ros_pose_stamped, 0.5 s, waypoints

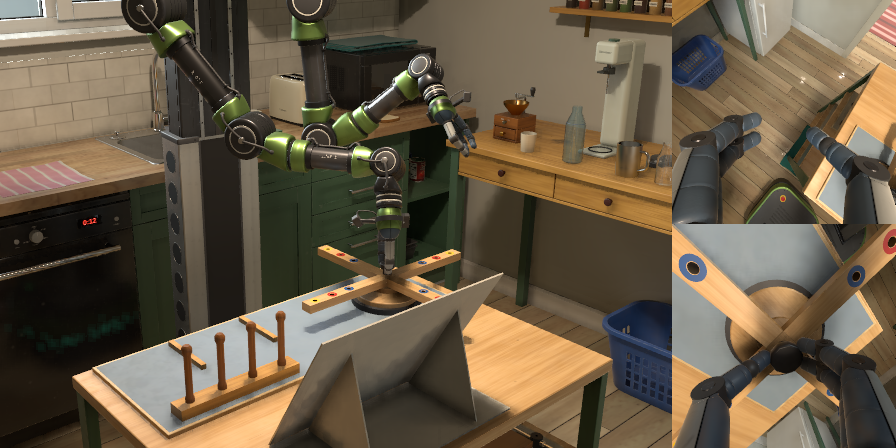R 562 121 105, -13 9 -99, -83 53 16, 28, tips 0 -22 145, 12 22 146, -12 23 146. L 447 464 313, 45 36 -82, 62 -78 0, 49, tips 0 34 145, 12 -33 147, -12 -32 146. Base. Camera 1964 -978 847, -78 53 -34, 56 83 0
right_pose: {position: {x: 0.5623, y: 0.1215, z: 0.1053}, orientation: {x: 0.477, y: -0.875, z: -0.071, w: 0.037}}
right_gripper: {position: 0.0279}
right_thumb: {thumb_x: 0.0000, thumb_y: -0.0223, thumb_z: 0.1451}
right_index: {index_x: 0.0115, index_y: 0.0223, index_z: 0.1464}
right_middle: {middle_x: -0.0115, middle_y: 0.0232, middle_z: 0.1462}
left_pose: {position: {x: 0.4474, y: 0.4642, z: 0.3126}, orientation: {x: -0.900, y: -0.314, z: -0.285, w: 0.098}}
left_gripper: {position: 0.0490}
left_thumb: {thumb_x: 0.0000, thumb_y: 0.0335, thumb_z: 0.1451}
left_index: {index_x: 0.0115, index_y: -0.0326, index_z: 0.1468}
left_middle: {middle_x: -0.0115, middle_y: -0.0325, middle_z: 0.1463}
base: {forward: 0.0000, left: 0.0000, turn_left: 0.000}

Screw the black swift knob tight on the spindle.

right_pose: {position: {x: 0.5606, y: 0.1210, z: 0.1055}, orientation: {x: -0.097, y: -0.992, z: -0.078, w: -0.007}}
right_gripper: {position: 0.0120}
right_thumb: {thumb_x: 0.0000, thumb_y: -0.0083, thumb_z: 0.1401}
right_index: {index_x: 0.0115, index_y: 0.0125, index_z: 0.1434}
right_middle: {middle_x: -0.0115, middle_y: 0.0124, middle_z: 0.1432}
left_pose: {position: {x: 0.4473, y: 0.4645, z: 0.3124}, orientation: {x: -0.900, y: -0.313, z: -0.285, w: 0.098}}
left_gripper: {position: 0.0493}
left_thumb: {thumb_x: 0.0000, thumb_y: 0.0337, thumb_z: 0.1451}
left_index: {index_x: 0.0115, index_y: -0.0325, index_z: 0.1467}
left_middle: {middle_x: -0.0115, middle_y: -0.0324, middle_z: 0.1462}
